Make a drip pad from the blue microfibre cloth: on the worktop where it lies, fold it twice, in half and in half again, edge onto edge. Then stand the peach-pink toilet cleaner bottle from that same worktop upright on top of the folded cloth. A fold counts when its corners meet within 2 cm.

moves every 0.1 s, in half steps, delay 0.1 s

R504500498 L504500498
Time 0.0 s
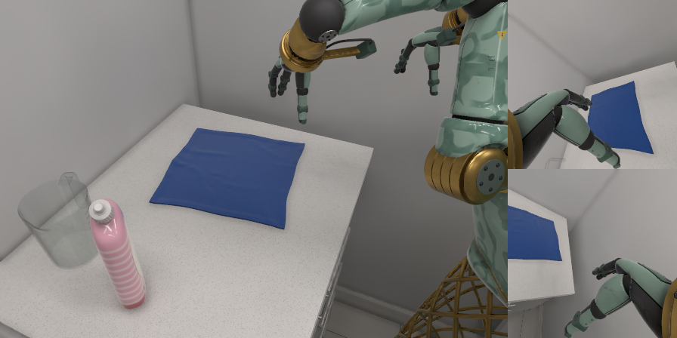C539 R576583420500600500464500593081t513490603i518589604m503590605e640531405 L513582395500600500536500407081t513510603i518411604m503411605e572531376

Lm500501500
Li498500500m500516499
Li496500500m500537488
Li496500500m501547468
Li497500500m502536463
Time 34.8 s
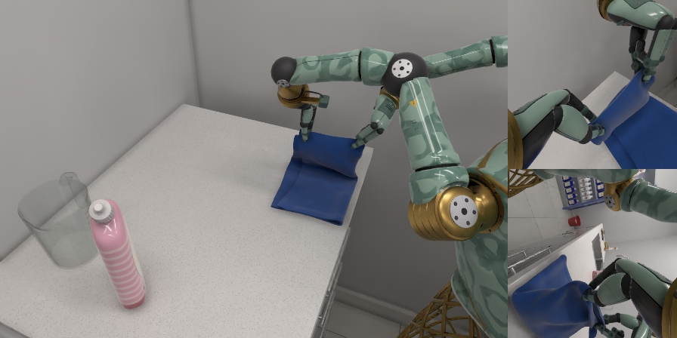C539 R553628421440580506466482408000t512534605i513547606m506538553e632574426 L526628429507599485459490409000t513473605i514459605m506462553e559569394

R477564432501498510500 L475566432e463510494
R479562436503498508500 L477562434
R484558443 L482558444498500500500
R487550455500500504500e479556512 L485550457
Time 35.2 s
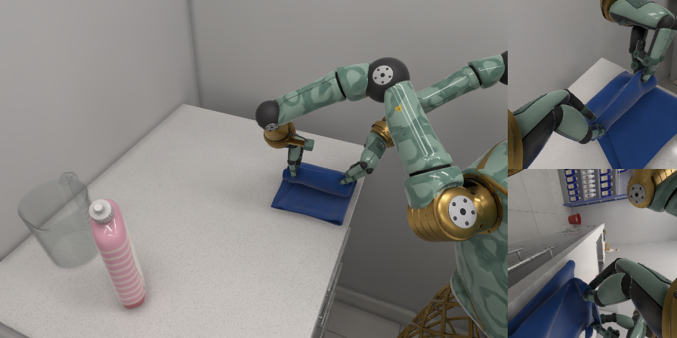C539 R547642408437577507468482407000t512534605i513547606m506538553e627583428 L520642416508599485459490409000t513473605i514459605m506462553e551571392

R493536469e487548511 L491536471
R498522484 L498522484
R503510492 L503510492
R504502498 Li510538468
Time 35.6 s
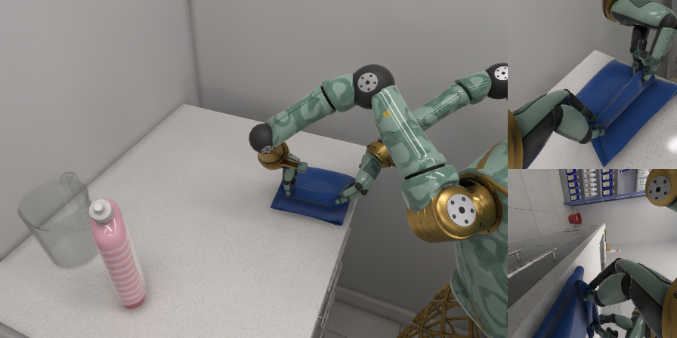C539 R545648403436576507468481407000t512534605i513547606m506538553e626590430 L518648412508599485459489409000t513473605i514459605m506462553e548573392

hold
hold
hold
hold
R502500500 L502500500
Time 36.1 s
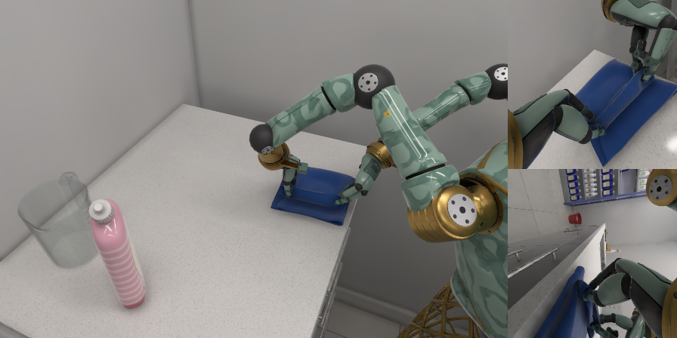C539 R545648403436576507468481407000t512534605i513547606m506538553e625590429 L518648412507599485459489409000t513473605i514459605m506462553e548573392

L502498502
R504500500
hold
L504500498
Ri510459471 Lt506458475
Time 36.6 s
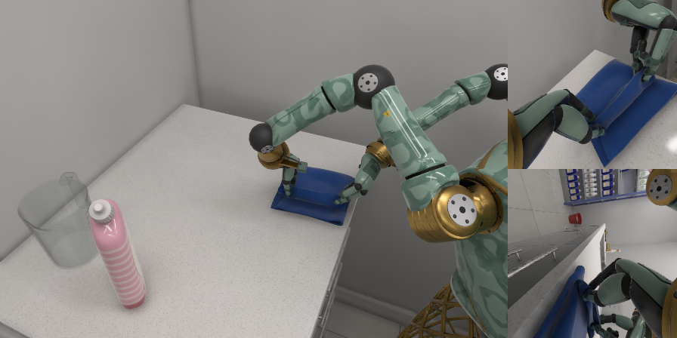C539 R545648404436576507468481407000t512534605i513547606m506538553e625590429 L518648412507599485459489409000t513473605i514459605m506462553e548573392

Rt505533480i508464477m500500501 Lt504464481i507531478m500500501
Rt502510494i503486493m500499505 Lt501485495i502509494m500501505
Rt501489499i500509499m500499506 Lt500505500i499484501m500501509
Rt500484500i499514499m500499507 Lt499510500i498480500
Rt499483500i498515499m500500506 Lt499513500i498480499
Rm500500502 Lt499509500i499489500
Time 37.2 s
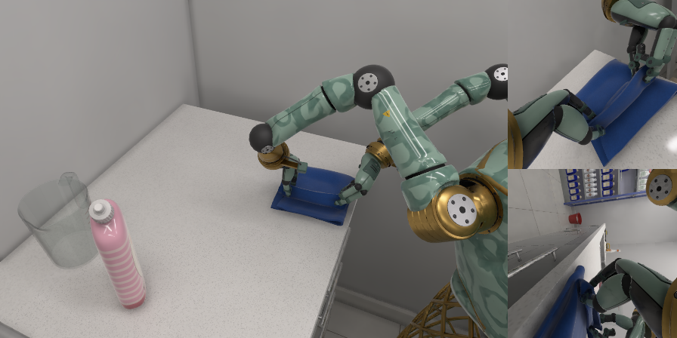C539 R545648404436576507468481407010t513524604i513556605m506537559e625590429 L518648412507599485459489409011t513477604i513445605m506463561e548573392

Rt500496500i500503500m500500502 Lt500503500i500497500
Rt500501500i500499500 Li500502501
Rt500503500i500501500 Lt500499500
Rt501508499i501496499
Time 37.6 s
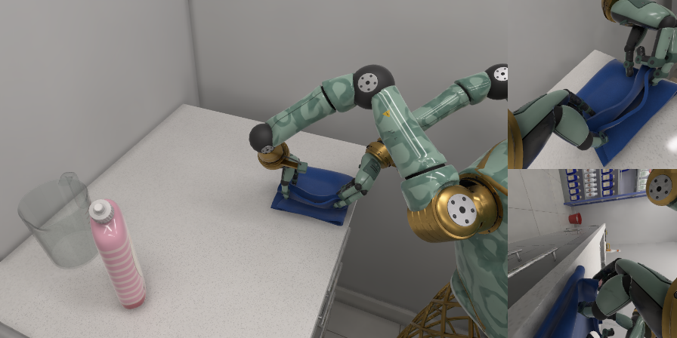C539 R545648404436576507468481407020t512517604i513562605m506537562e625590429 L518648412507599485459489409019t513483604i513438605m506463562e548573392

Rt501513498i501490498m500500497
Rt502518496i502484497
Rt499495501i499502501m500500501
Rm500500502
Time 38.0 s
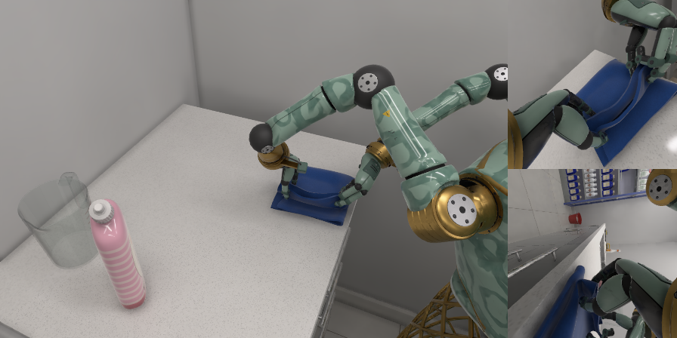C539 R545648404436576507468481407000t514531602i514551603m506537560e625590429 L518648412507599485459489409018t512482604i513439606m506463562e548573392

R499494486496498502500t499487502i499510502 L499494486496500502500
R493486471490494503500 L491486471490500505500
R490470463490492503500i500501500 L488470465488500505500
R490452465490492505500 L490452467488500505500
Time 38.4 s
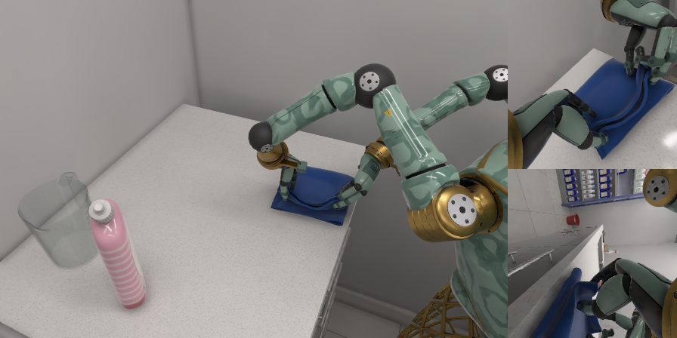C539 R543645400435576501471477407018t513518604i513561605m506537562e624590428 L516646408505598480459484410018t512482604i513439606m506463562e549571391

R498446478494494503500 L498446478
R503450494 L503448492496500502500
R504468500 L504466500
R504488500498500502500 L504486502
